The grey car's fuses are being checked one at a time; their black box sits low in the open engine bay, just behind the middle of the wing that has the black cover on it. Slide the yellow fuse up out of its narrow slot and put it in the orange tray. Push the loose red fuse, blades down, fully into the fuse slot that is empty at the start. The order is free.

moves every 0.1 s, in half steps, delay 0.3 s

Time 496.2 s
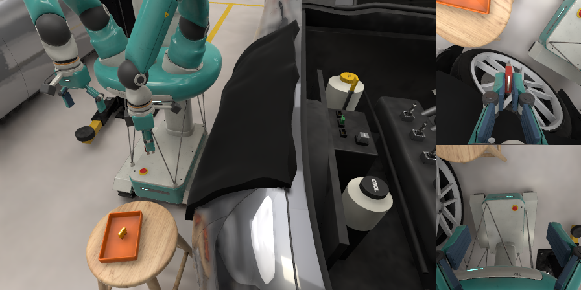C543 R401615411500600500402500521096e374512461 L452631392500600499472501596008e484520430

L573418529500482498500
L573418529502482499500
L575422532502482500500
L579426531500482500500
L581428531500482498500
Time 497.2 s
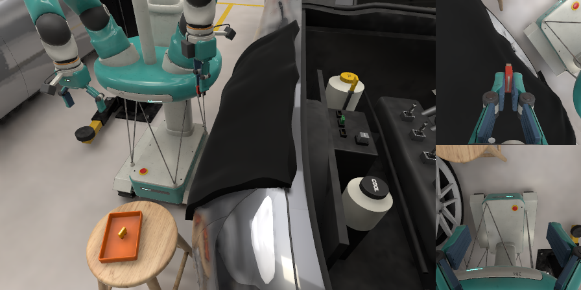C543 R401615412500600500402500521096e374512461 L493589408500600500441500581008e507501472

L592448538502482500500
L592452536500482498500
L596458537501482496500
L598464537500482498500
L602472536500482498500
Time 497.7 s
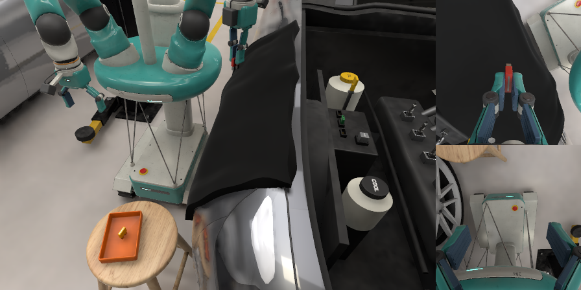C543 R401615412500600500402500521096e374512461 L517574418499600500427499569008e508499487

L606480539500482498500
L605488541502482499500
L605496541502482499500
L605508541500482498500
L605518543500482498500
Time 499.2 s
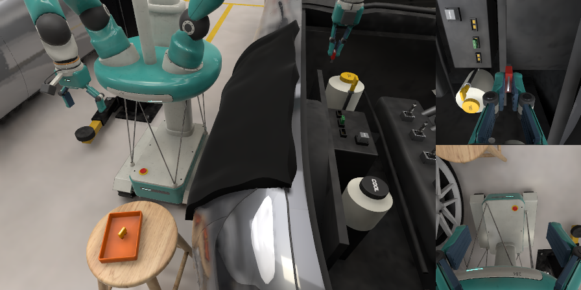C543 R401615412500600500402500521096e374512461 L596586450499600500403499523008e531513475

L559592522
L555596521
L549596520
L543592516
L534582514
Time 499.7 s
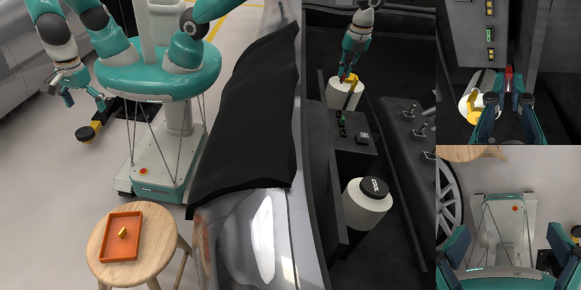C543 R401615412500600500402500521096e374512461 L613610457499600500402499521008e547530474

L526572512
L521558509
L517544508
L509522504
hold
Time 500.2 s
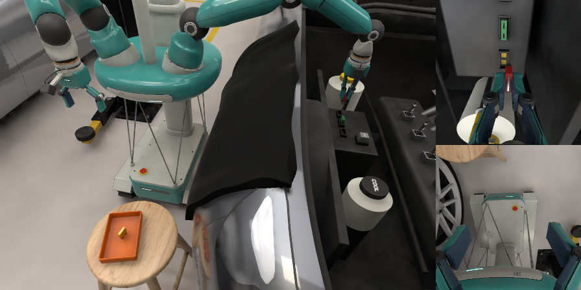C543 R401615412500600500402500521096e374512461 L624634461500600500402500521008e558550474

L500496500
hold
L500500500
L500510500500498500500
L498520500
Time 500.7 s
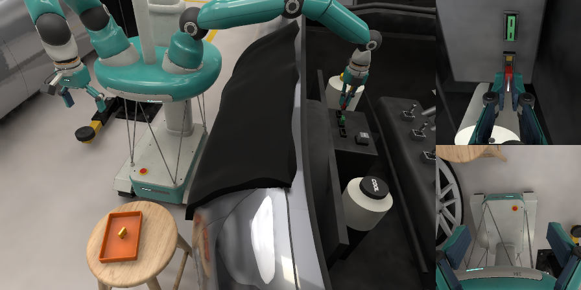C543 R401615412500600500402500521096e374512461 L626640462500600500402500521008e560556475

L498516500
hold
hold
hold
L500502500
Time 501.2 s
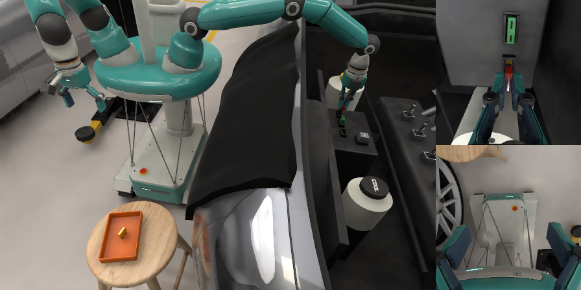C543 R401615412500600500402500521096e374512461 L626644462500600500402500521008e560558474

L500508500
L500514500
L500516500
L500518500
L500518500
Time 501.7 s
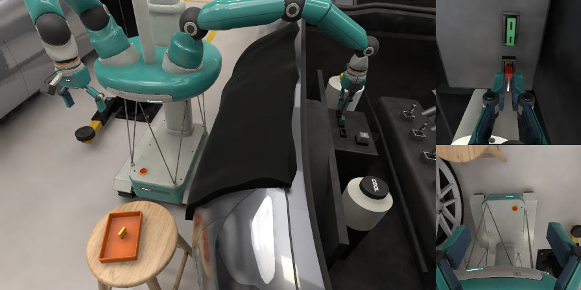C543 R401615412500600500402500521096e374512461 L626646462500600500402500521008e561559474

L500512500
hold
hold
L500510500500500500522
hold
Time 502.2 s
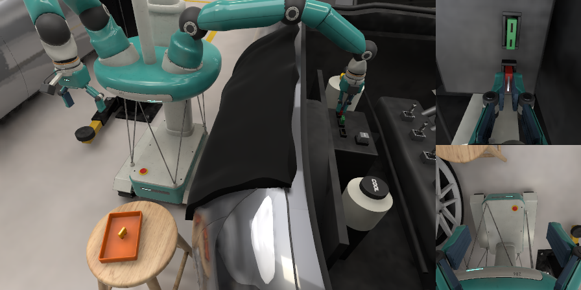C543 R401615412500600500402500521096e374512461 L626648462500600500402500521008e561561474

hold
L500504500
hold
hold
L500484500
L500464500
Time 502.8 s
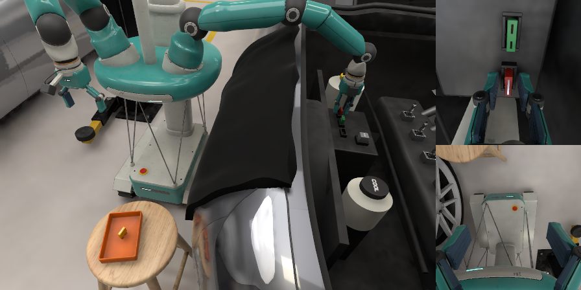C543 R401615412500600500402500521096e374512461 L626650462500600500402500521030e561562474

L500440500
L498426501
L498416501
L494414501
L494418501
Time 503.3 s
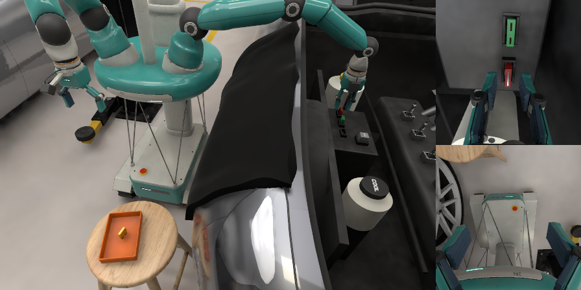C543 R401615412500600500402500521096e374512461 L626643461500600500402500521030e560557474

L493426503
L493436504
L493446504
L495464503
L500482502
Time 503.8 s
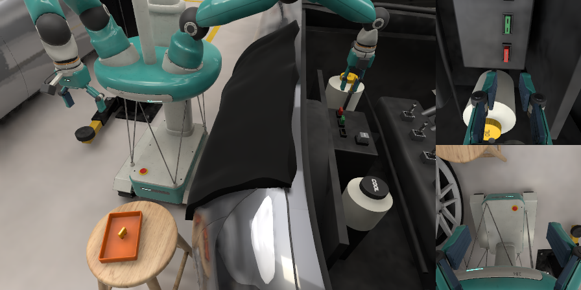C543 R401615412500600500402500521096e374512461 L624622462501600500402501521030e556544475

hold
hold
hold
L500498500
hold
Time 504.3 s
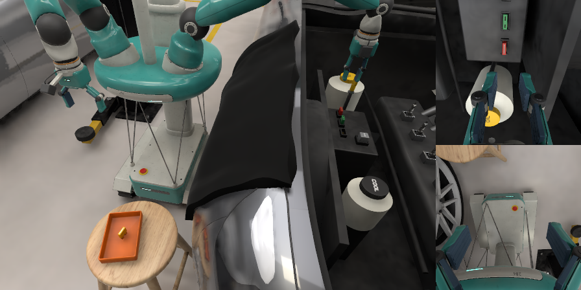C543 R401615412500600500402500521096e374512461 L623614462500600500402500521030e554540476

hold
L500498500
hold
hold
hold
